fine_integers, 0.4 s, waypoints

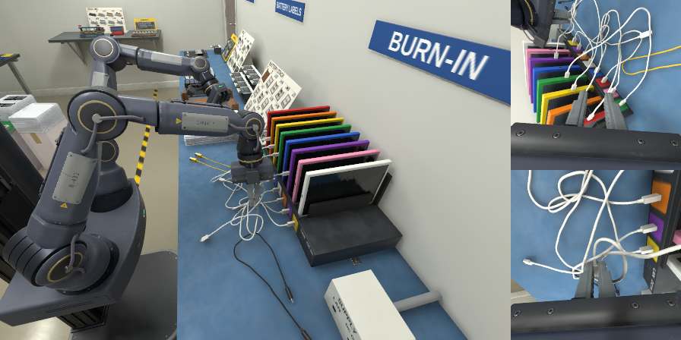R 549 -137 104, 1 -31 -95, 99 -13 6, 6. L 539 189 199, 36 -70 -61, -28 55 -79, 24. Base. Camera 432 -585 607, 20 74 -64, 97 -24 1
54864,-13691,10430,21767,18880,-2854,588,53873,18901,19907,-6155,25802,-12600,2381,0,0,0

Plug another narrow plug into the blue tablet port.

55260,-10683,13153,16814,23182,-2308,309,53869,18911,19908,-6154,25806,-12585,2381,-6,0,0
